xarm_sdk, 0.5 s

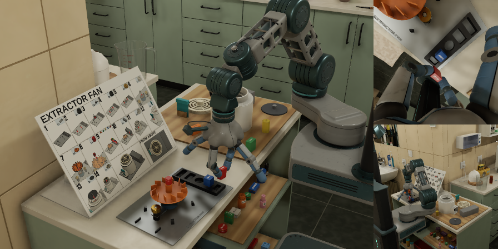R 301 317 75, 0 0 -100, -8 -100 0, 22, tips 0 -20 157, 123 0 138, 0 21 159, -123 0 138. Base. Camera -175 1287 797, 46 -75 -47, -86 -51 -1
arm.set_servo_cartesian([301.4, 316.9, 74.9, 179.8, 0.2, -4.5])
arm.set_gripper_position(117)
arm.move_thumb(0.0, -20.0, 156.6)
arm.move_index(123.2, 0.0, 138.0)
arm.move_middle(0.0, 21.1, 159.1)
arm.move_ring(-123.4, 0.0, 137.8)
base.move(0.0, 0.0, 0.0)

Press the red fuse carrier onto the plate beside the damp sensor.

arm.set_servo_cartesian([307.0, 329.0, 61.5, 175.7, 0.1, -2.6])
arm.set_gripper_position(39)
arm.move_thumb(0.0, -16.8, 155.5)
arm.move_index(125.0, 0.0, 135.9)
arm.move_middle(0.0, 16.2, 157.4)
arm.move_ring(-125.1, 0.0, 135.9)
